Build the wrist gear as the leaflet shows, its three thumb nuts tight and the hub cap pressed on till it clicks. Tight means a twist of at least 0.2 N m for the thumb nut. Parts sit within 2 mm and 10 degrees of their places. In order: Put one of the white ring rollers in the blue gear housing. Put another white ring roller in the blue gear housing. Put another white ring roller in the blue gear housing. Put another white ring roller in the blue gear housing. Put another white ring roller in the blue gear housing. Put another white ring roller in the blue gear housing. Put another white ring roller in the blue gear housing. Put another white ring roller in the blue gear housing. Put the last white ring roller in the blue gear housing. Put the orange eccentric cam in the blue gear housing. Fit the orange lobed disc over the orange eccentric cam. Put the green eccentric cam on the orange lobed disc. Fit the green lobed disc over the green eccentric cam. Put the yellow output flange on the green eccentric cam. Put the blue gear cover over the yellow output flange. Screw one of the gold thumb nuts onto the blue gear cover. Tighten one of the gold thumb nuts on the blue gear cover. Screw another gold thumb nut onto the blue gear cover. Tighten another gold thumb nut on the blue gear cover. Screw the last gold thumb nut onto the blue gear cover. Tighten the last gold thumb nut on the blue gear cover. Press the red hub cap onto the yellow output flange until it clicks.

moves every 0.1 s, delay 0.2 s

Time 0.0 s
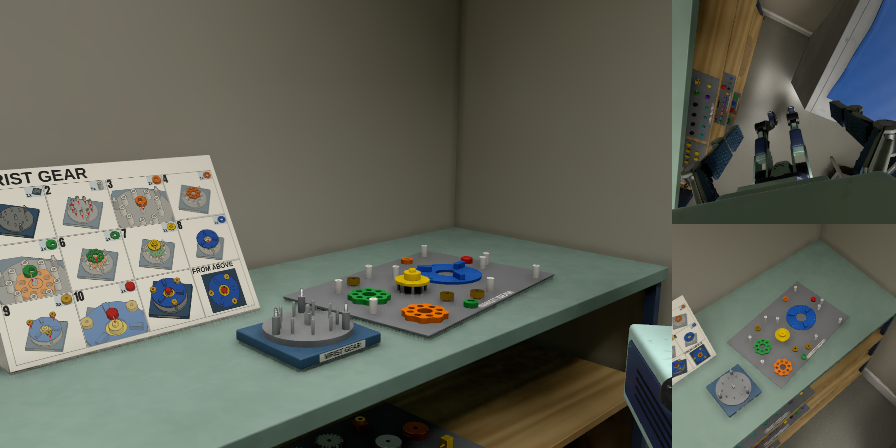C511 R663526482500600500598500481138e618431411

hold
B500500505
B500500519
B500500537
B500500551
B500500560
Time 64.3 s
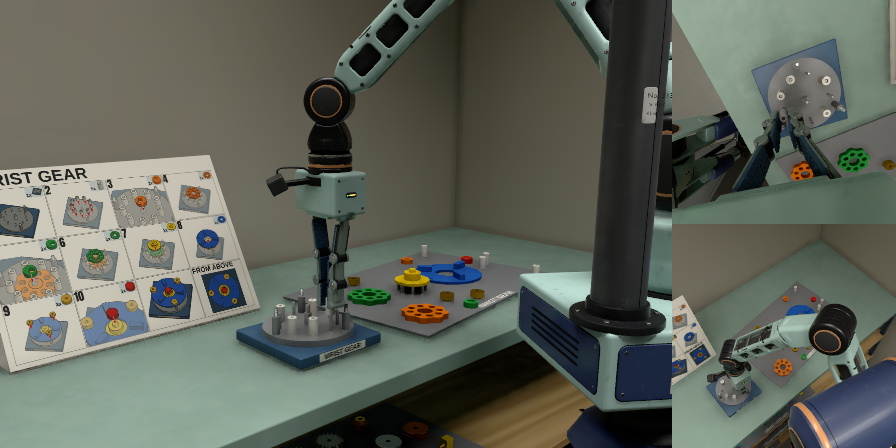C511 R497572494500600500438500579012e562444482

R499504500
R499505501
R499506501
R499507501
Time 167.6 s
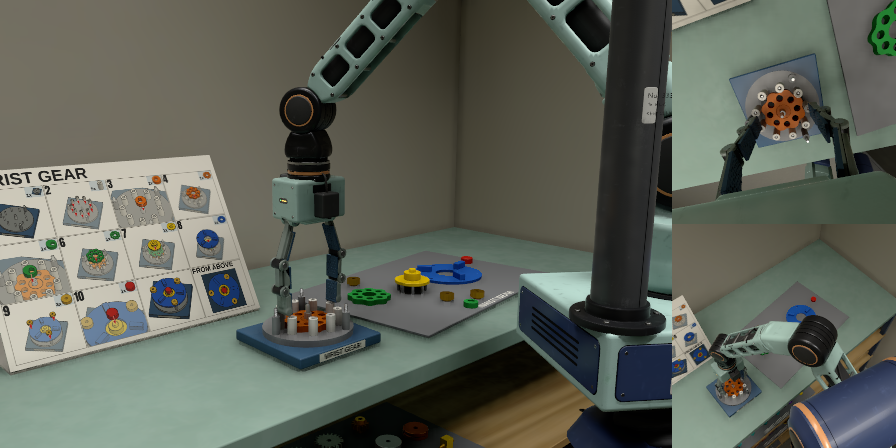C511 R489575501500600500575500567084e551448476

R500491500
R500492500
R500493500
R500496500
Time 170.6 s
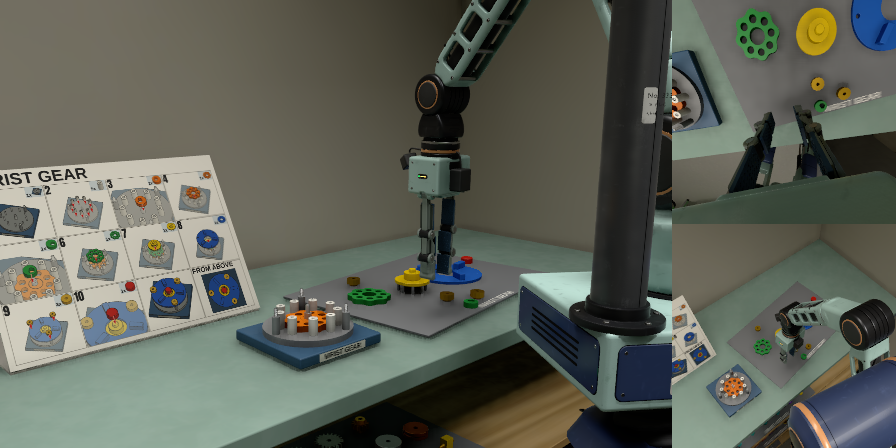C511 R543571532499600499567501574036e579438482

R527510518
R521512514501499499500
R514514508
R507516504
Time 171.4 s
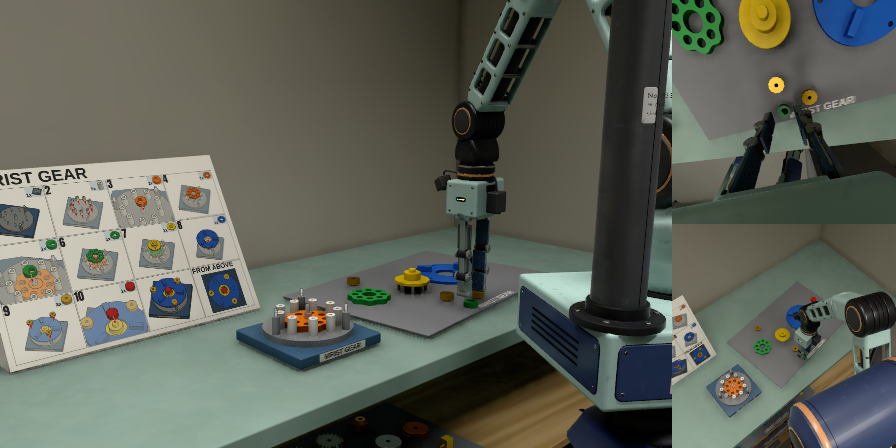C511 R559582541500600499565500576036e584442492

R499508499
R500505499
R500503500
hold
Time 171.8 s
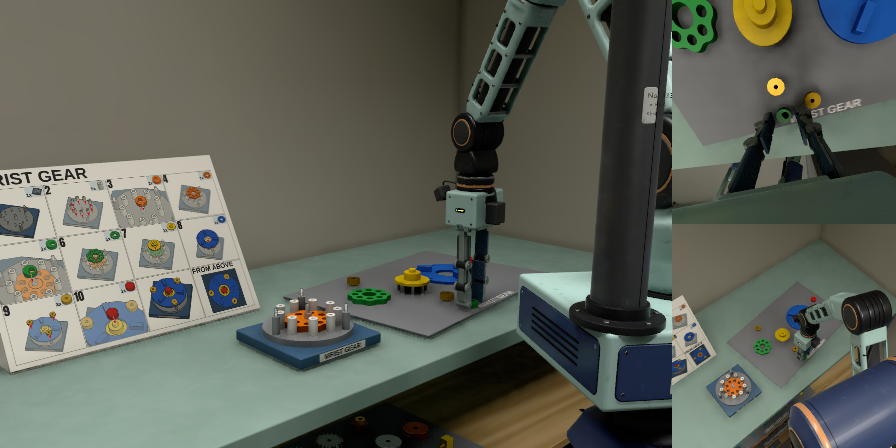C511 R559586541500600500565500576036e582445495

hold
hold
R500500500500500500485
hold
hold
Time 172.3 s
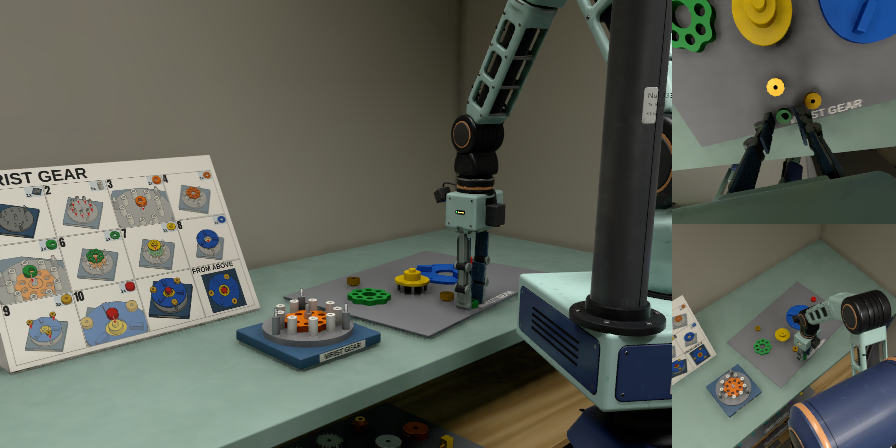C511 R559586541500600500565500576036e582445495

hold
hold
hold
R500500500500500500494
hold
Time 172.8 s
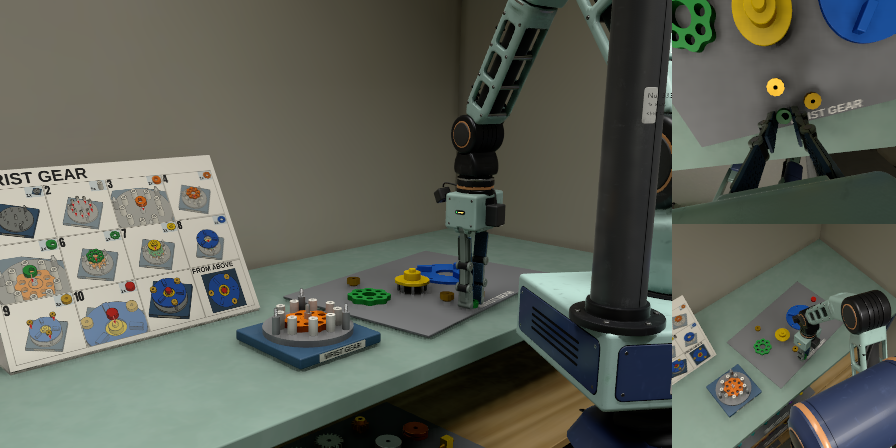C511 R559586541500600500565500576025e582445495

hold
hold
R500496500
R500492500
R499486498
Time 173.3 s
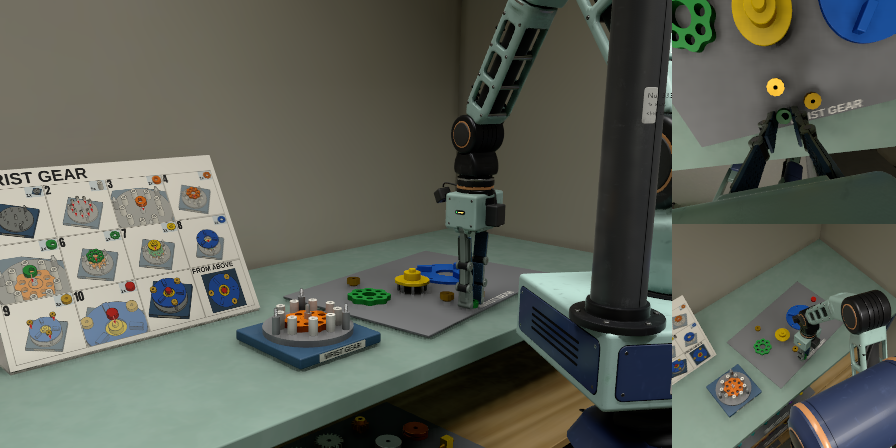C511 R559586541500600500565500576025e582445495

R497481497500501500500
R491479494500503500500
R483479491500505500500
R477478487499506500500
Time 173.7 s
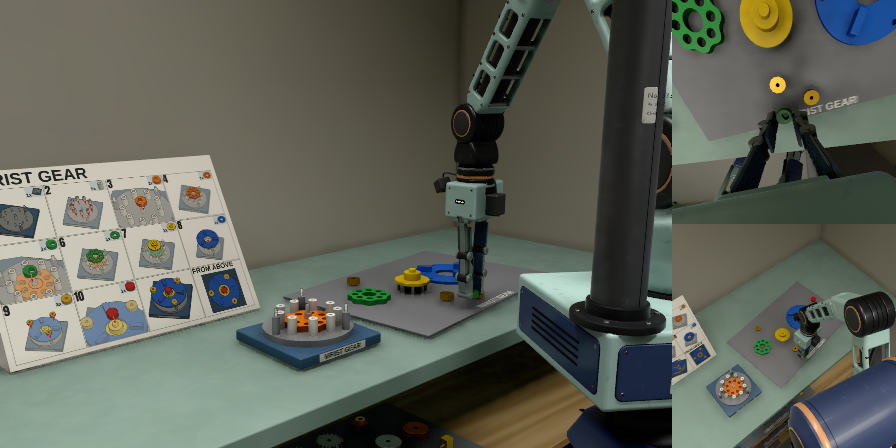C511 R558579540500600500566500575025e583441489

R473478484499508500500
R469484482500509500500
R465490481500508500500
R464495481500507500500
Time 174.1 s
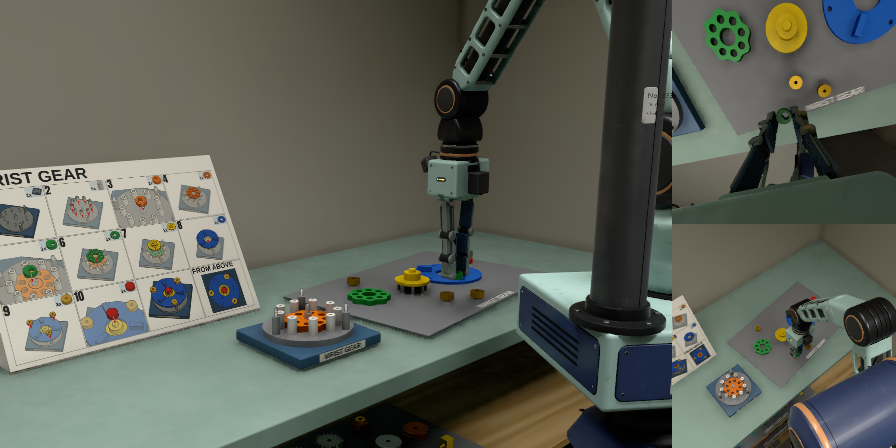C511 R547570534500600500574500567025e580437481

R465497482500507500500
R465498481499508501500
R464500480499508501500
R465502479500507500500
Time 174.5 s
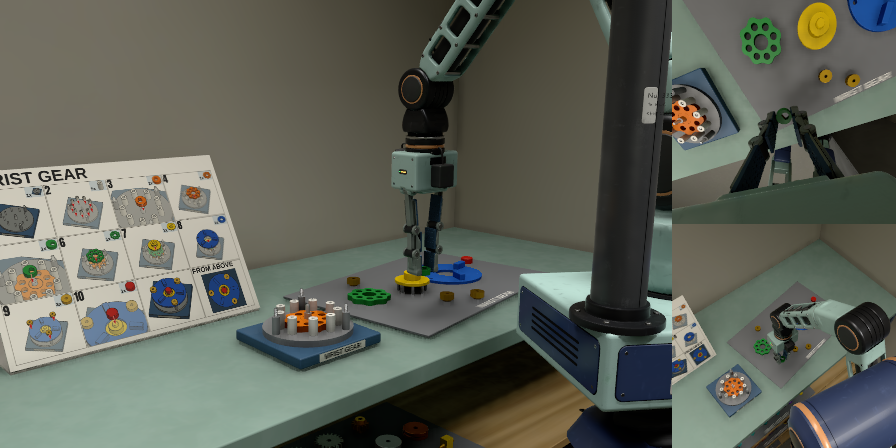C511 R533568526501600500580499559025e575437478

R465502478500507500500
R465501479500507501500
R466501480500507501500
R465500479500507501500
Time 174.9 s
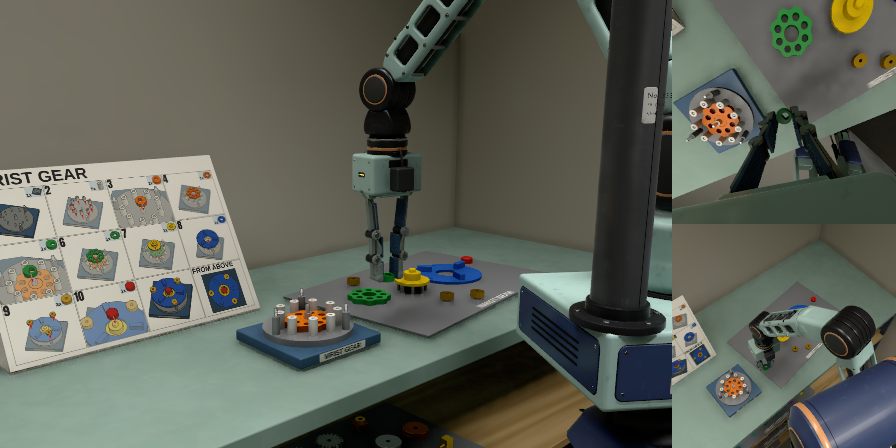C511 R516568516501600500588500548025e566440476

R464499479500507500500
R465500480500508500500
R466501482500507501500
R472503485500505501500
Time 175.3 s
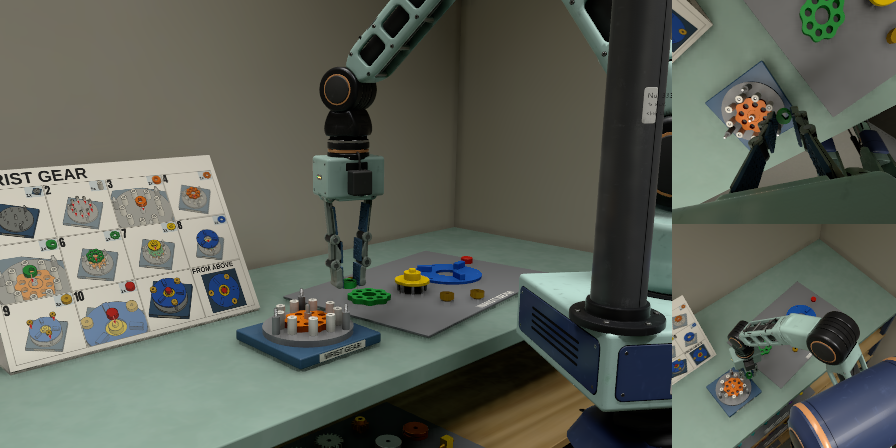C511 R502568508501600500592500539025e560442474

R478504488500504501500
R486507493500503501500
R494508498
R498506500
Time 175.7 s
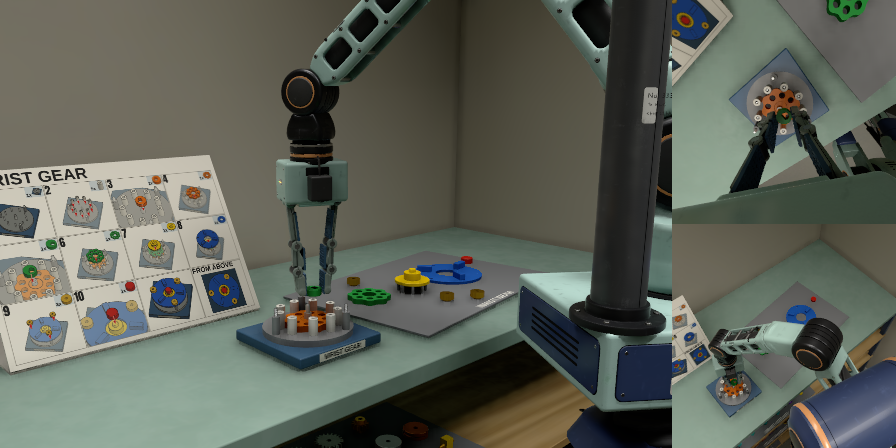C511 R489569501500600500595500531025e552445472

R499503500
R500502500
hold
hold
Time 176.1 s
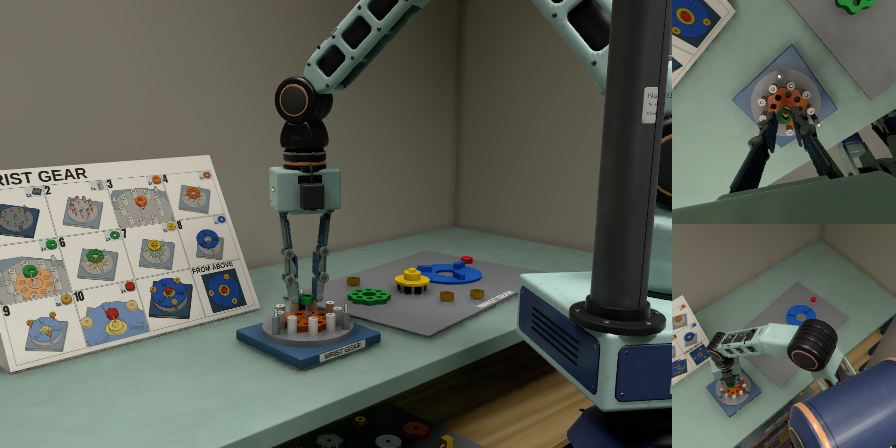C511 R488572500500600500595500530025e550447473

hold
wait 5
R501500500500502500500
hold
R501501500500502500500
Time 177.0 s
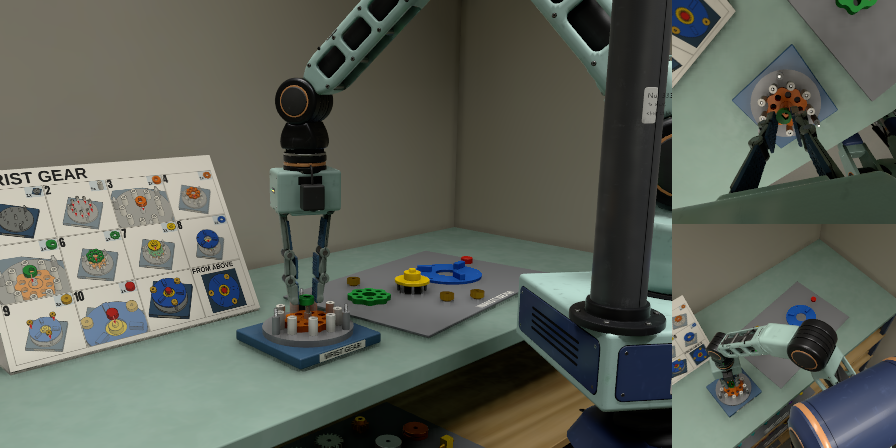C511 R488572501500600500596500529025e550447473

R500503501
R500504501
R500504500
R501505500
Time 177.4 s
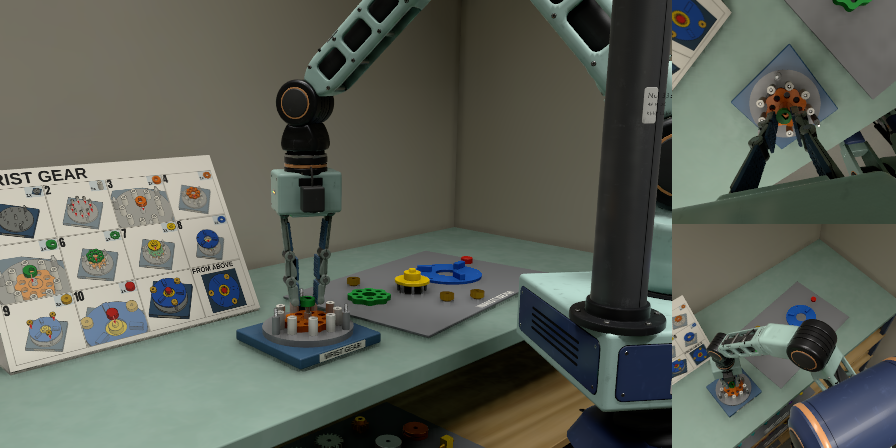C511 R488573501500600500596500527025e550447473

R501505500
R500504500
R500502500
R500502500
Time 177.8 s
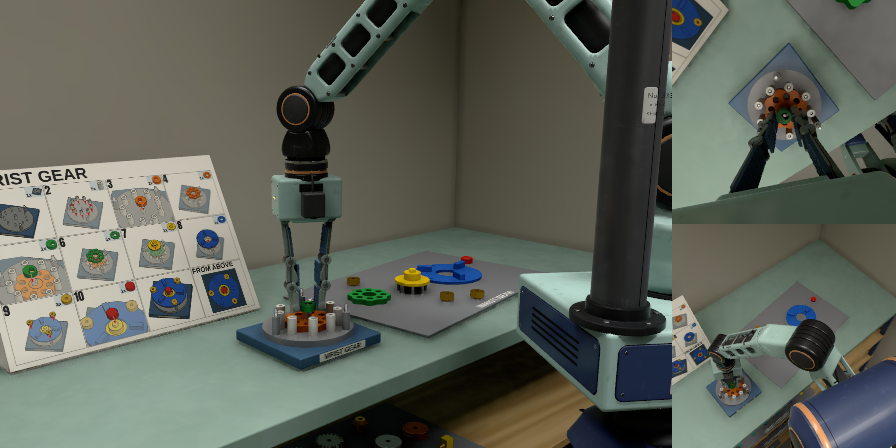C511 R488575501500600500596500527025e549448473

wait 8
R499500500
hold
R500501500
hold
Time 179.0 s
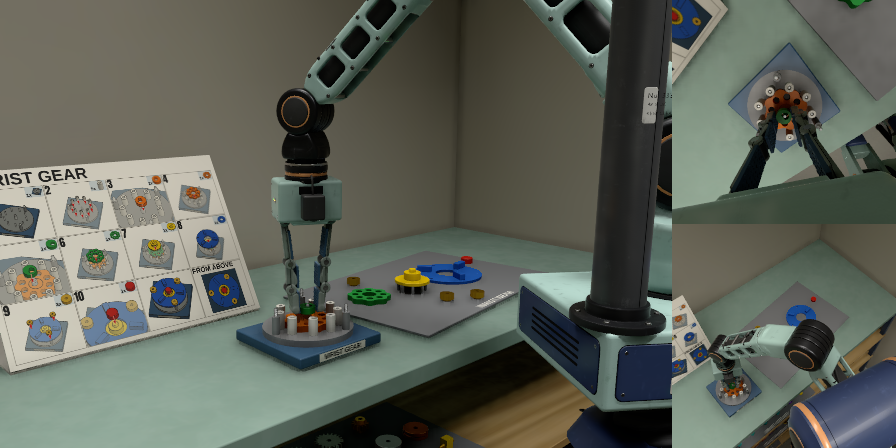C511 R488576501500600500596500527025e549448473

R500502500
R500503500
R500503499
R500503499
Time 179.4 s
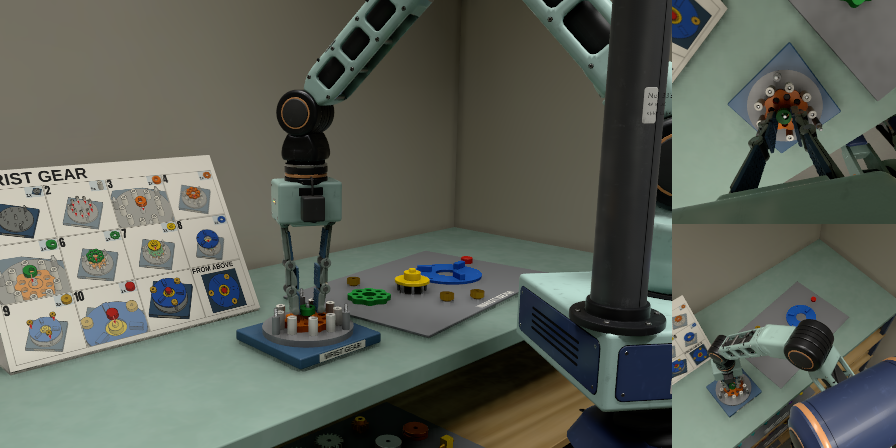C511 R488576501500600500596500527025e549449474

hold
hold
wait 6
R500501499499498500500
R500502499499497500500
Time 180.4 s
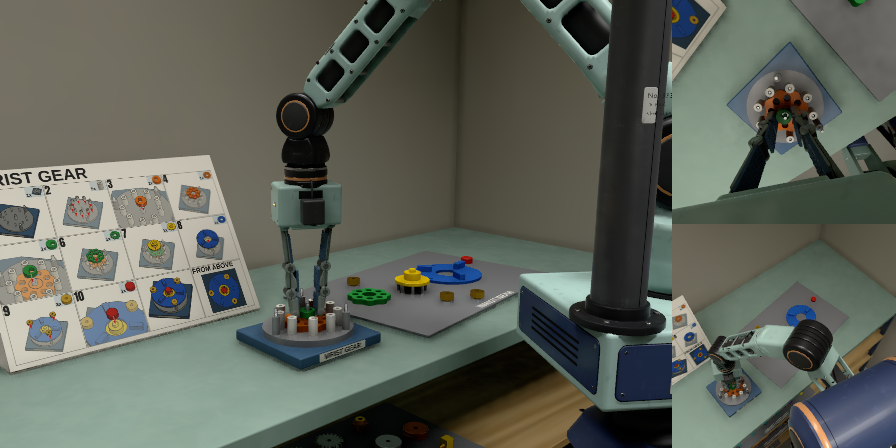C511 R488577501500600500596500527025e548449474

R500502499500497500500
hold
R500501500500501500500
R500501500499504500500
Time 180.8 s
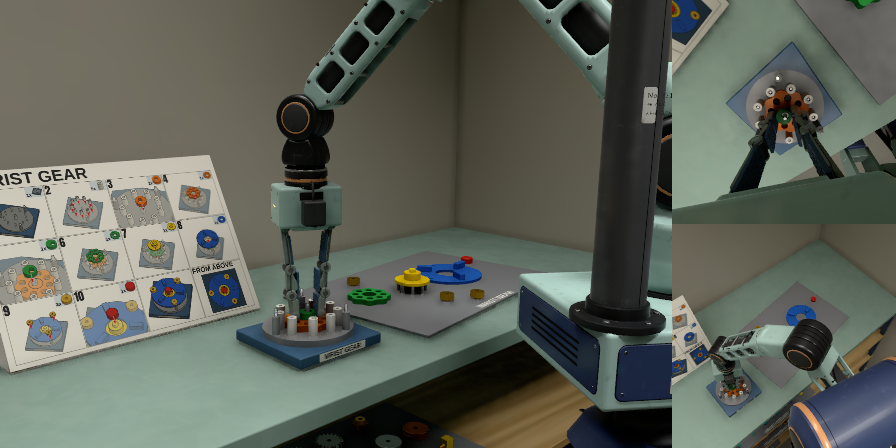C511 R488578501500600500595500531025e548449474

R500501500500505500500
R500501500500505500500
R500500500500501500500
R500500500500497500500
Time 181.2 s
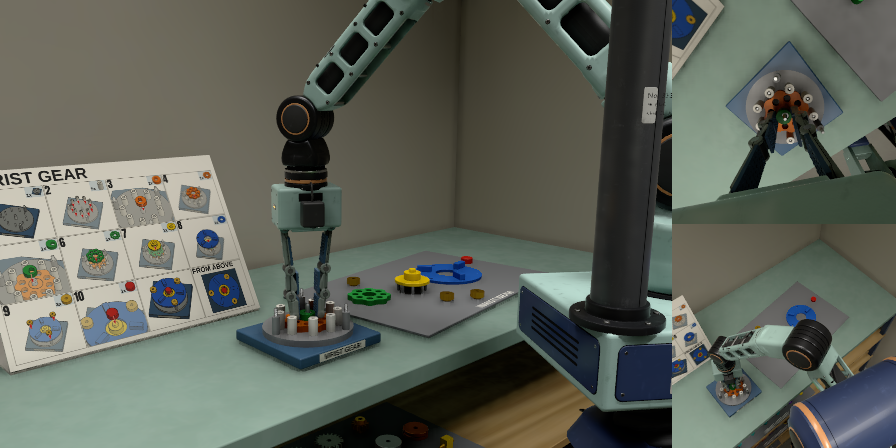C511 R488578501500600500597500526025e548449474

hold
hold
hold
hold
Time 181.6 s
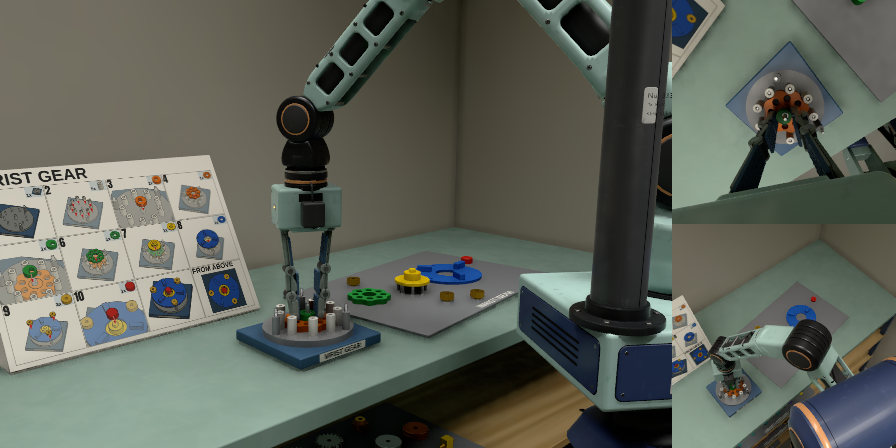C511 R488578501500600500596500527025e548449474

hold
hold
hold
R500502500
R500503500
R500503500
R500504500
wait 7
R501503500
R501501500
hold
hold
hold
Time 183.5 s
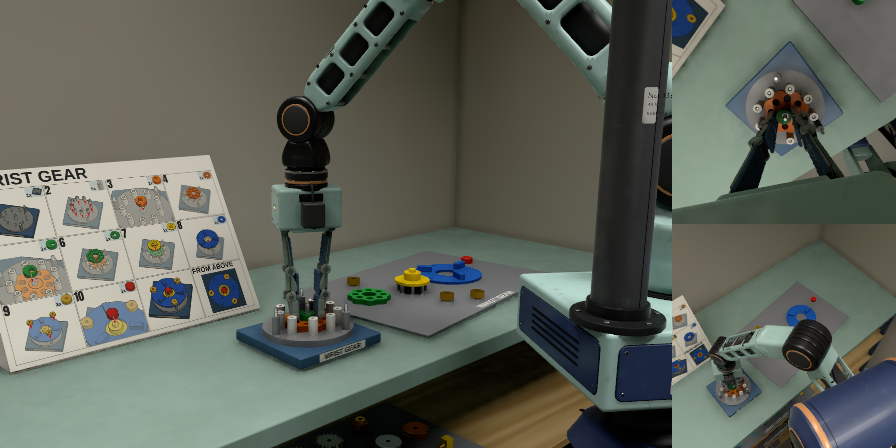C511 R488578501499600500596500527025e548450474

R501501500500500499515
R501501500500500499507
hold
hold
R500499500
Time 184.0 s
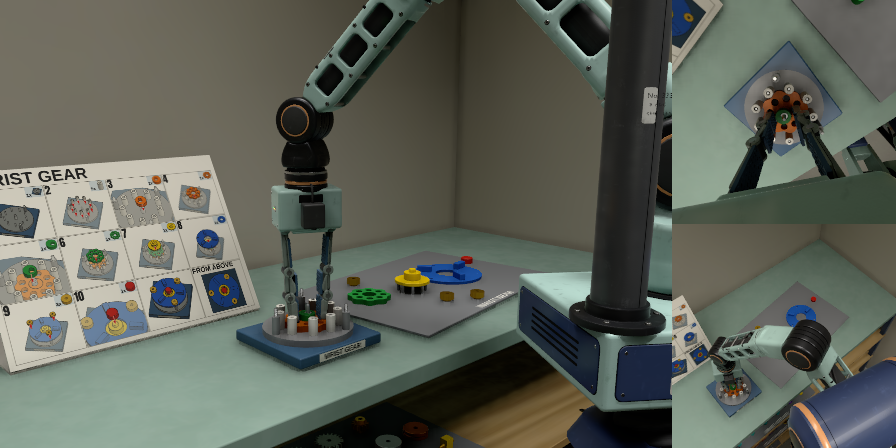C511 R488579501500600500596500527032e547450474

R499497500
R499494500
R499490500
R500487501
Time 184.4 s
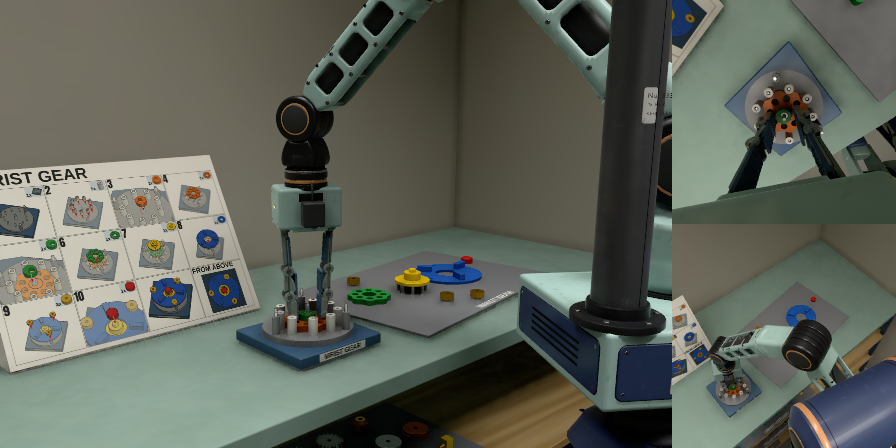C511 R488577501500600500596500527032e548449474

R500485501
R500485500
R500488499
R500493499
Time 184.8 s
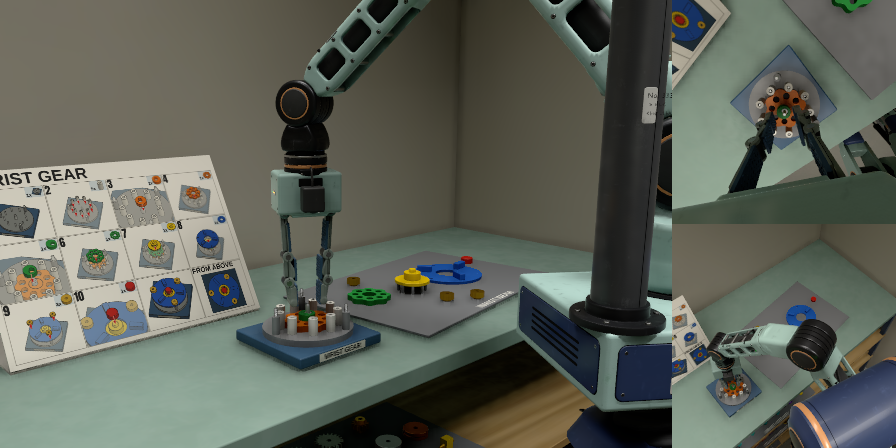C511 R488572501500600500596500527032e550447473

R499497500
hold
hold
hold
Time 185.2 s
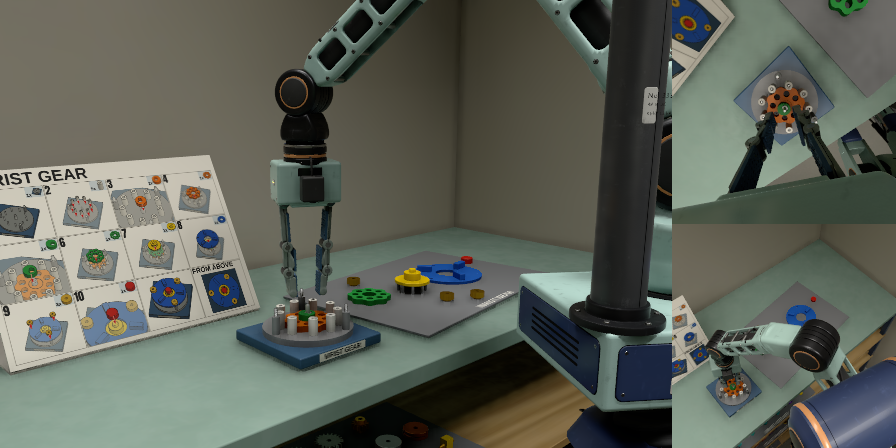C511 R488569501500600500596500527032e551446472

R503500505500499500540
R507500512500499500540
R512500522500499500540
R516500529500498500540
R518499534500497500538
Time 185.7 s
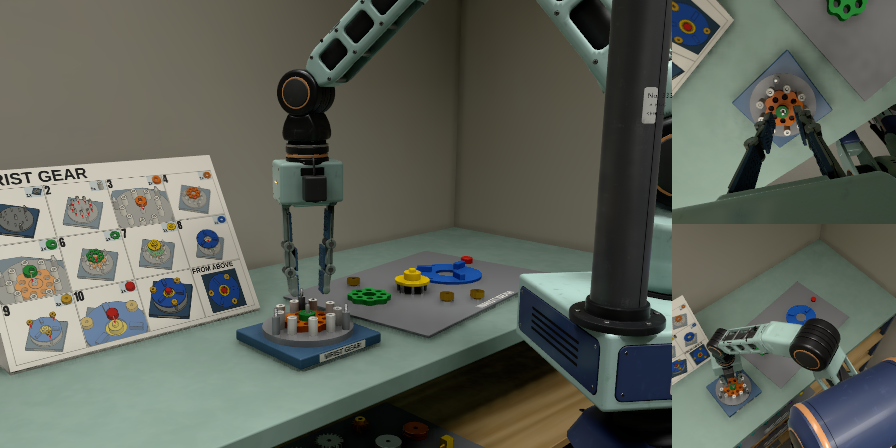C511 R489569503500600500596500528040e552446473

R519499537
R520499539500498500500
R521500540500497500500
R521502539500497500500
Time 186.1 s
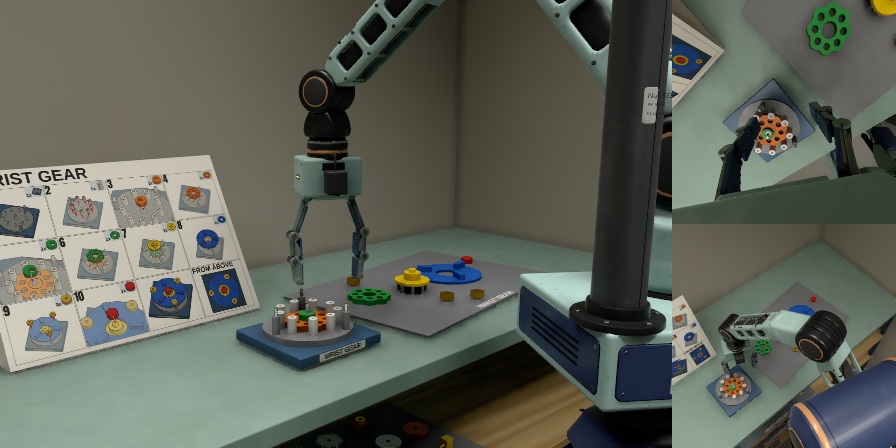C511 R498569520500600500595500532090e557447481

R520504539500498500500
R518506535500498500500
R517508532501498500500
R516512529
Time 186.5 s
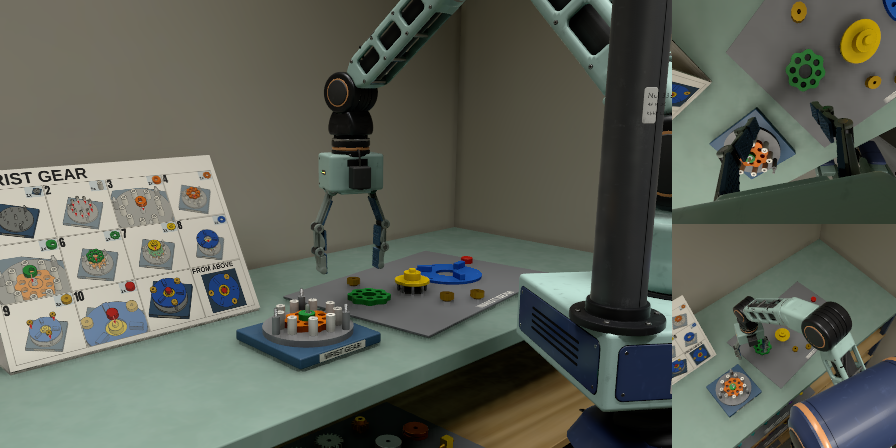C511 R506570535500600499594500535090e559449488

R513516525500499500500
R509518519500499500500
R505516511
R502515505
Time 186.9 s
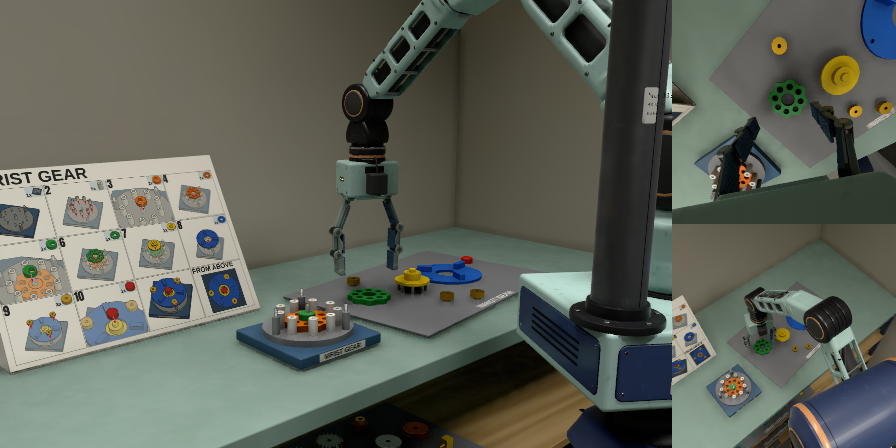C511 R513575548500600499593500538090e561454496

R501516501
R501515499
R500511499
R500508499
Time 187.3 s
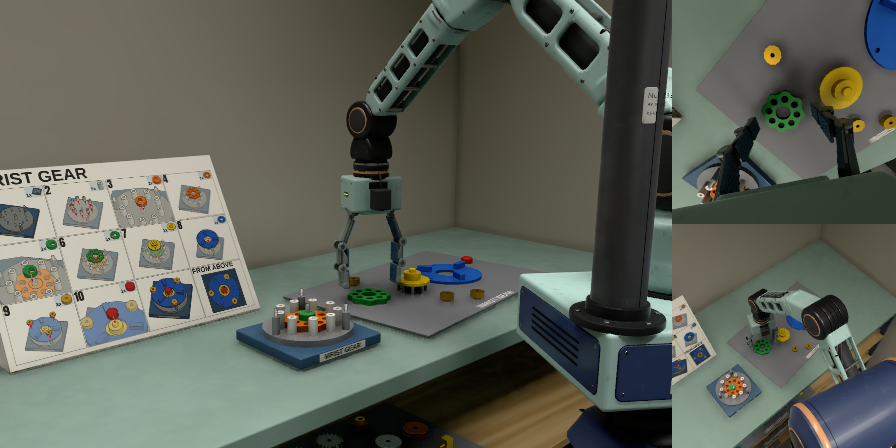C511 R515583551500600499593500538090e559458500

R500506499
R500504499
R500502500
hold
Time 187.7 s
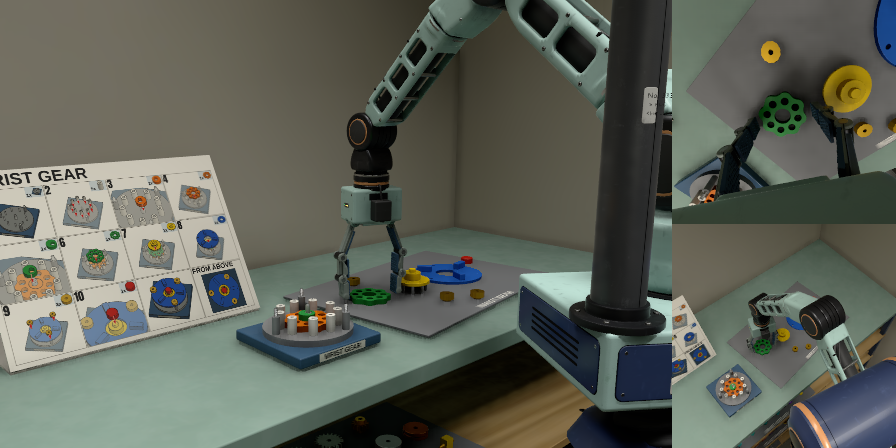C511 R515586551500600499593500538090e559460501

hold
R499500500500500500480
hold
hold
hold
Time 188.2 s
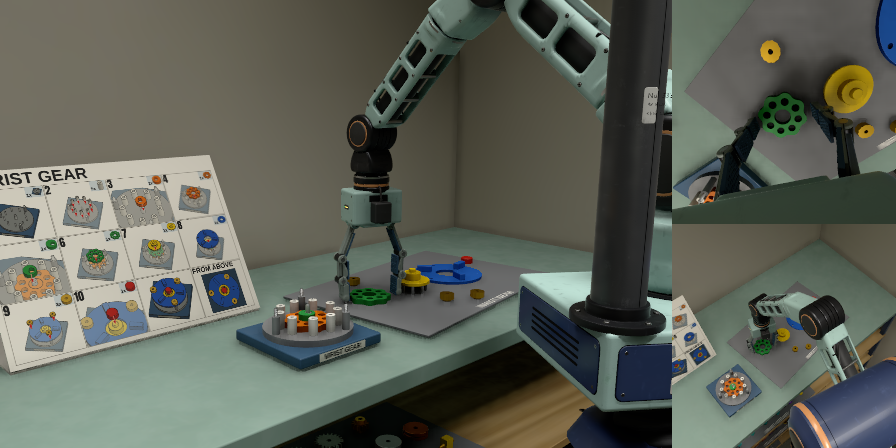C511 R515587551500600499593500538090e558460501

hold
hold
R500500500500500500494
hold
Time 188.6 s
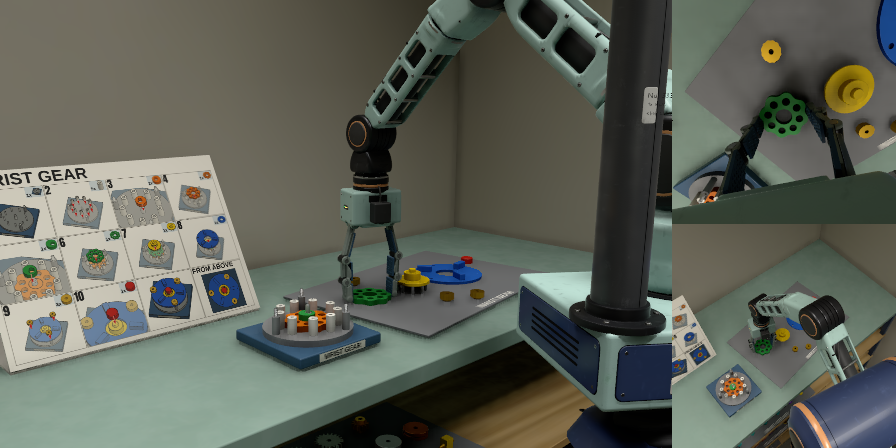C511 R515587551500600499593500538074e558460501

hold
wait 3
R500497500
R500493499
R499486498
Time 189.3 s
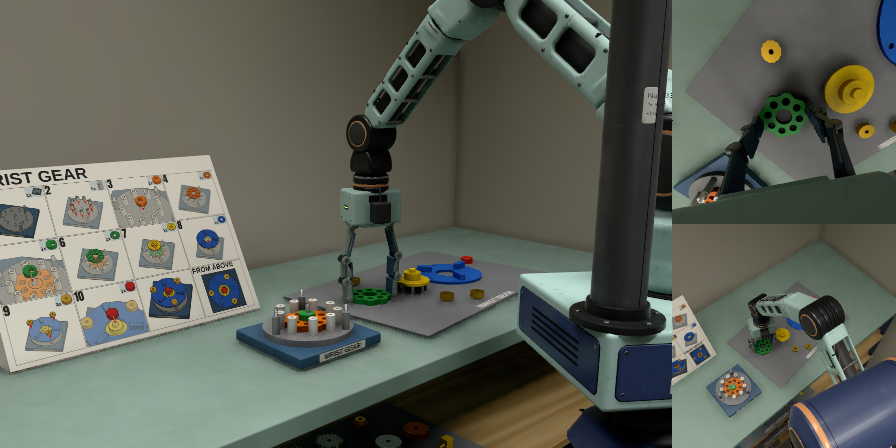C511 R515587551500600499593500538074e558460501

R498481495
R495477488
R491475480
R487476475500501500500
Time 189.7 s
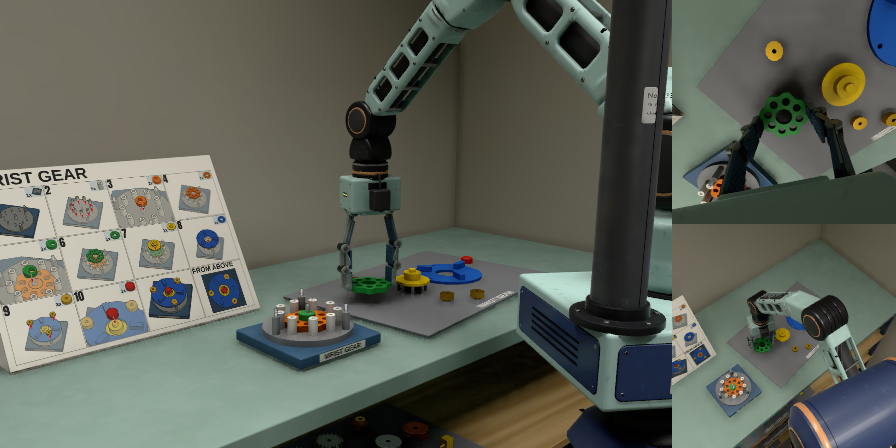C511 R514580549500600500593500538074e560457498

R486481473
R484488470
R483494468
R483498467500501500500
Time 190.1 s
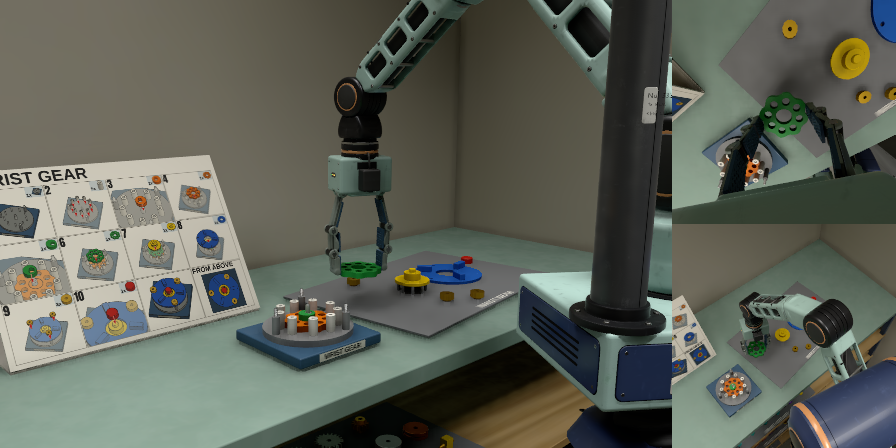C511 R507570536500600500593500537074e560449488

R483499466500502500500
R483499465
R482499465499501500500
R480499466
